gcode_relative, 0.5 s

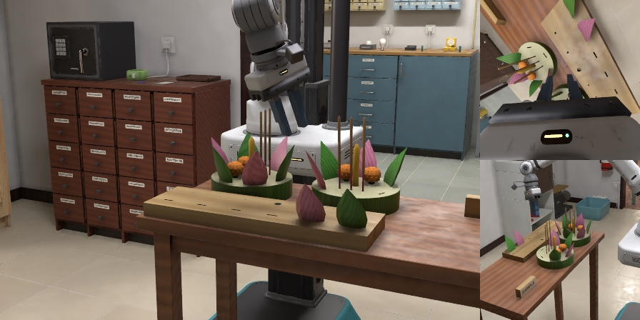R 571 264 187, -25 23 -94, 80 -49 -34, 28. Base. Camera 1622 672 388, -87 -43 -23, -44 90 -1

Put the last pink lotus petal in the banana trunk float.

G91 G1 X70.8 Y26.0 Z-15.4 A4.0 B-1.8 C18.9 S27.9
